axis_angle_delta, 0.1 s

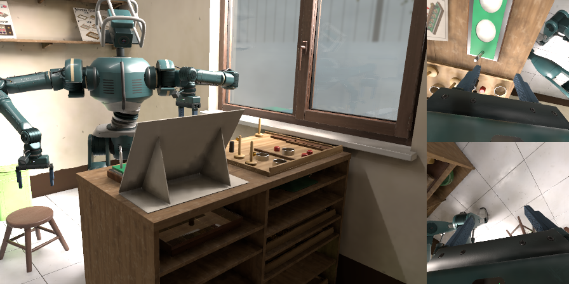R 281 -380 683, 0 0 -100, 0 -100 0, 110. L 378 253 938, 0 0 -100, -89 -46 0, 73. Base. Camera 1867 -84 1244, -93 28 -25, 29 96 2

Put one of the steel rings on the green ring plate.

right position: 0.0 0.0 0.0; rotation: -0.95 0.02 -0.32 0.1
left position: -3.4 3.5 -0.1; rotation: -0.32 0.62 0.72 0.8; gripper: 6.9
base: 0.0 0.0 0.0
